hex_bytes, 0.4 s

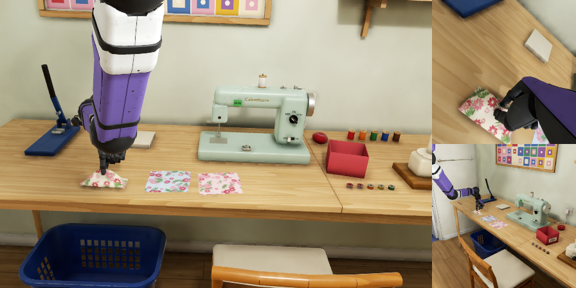R -338 567 1035, -3 90 -43, 6 43 90, 0, tips 22 40 122, 21 53 120, 5 29 74, -8 26 68, -18 29 65. Base. Camera 1366, 1 41 91, 100 -4 0

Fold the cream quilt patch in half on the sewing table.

7F48B185167480B7F9FFF800800800800800800800800800800800800800800800800800800
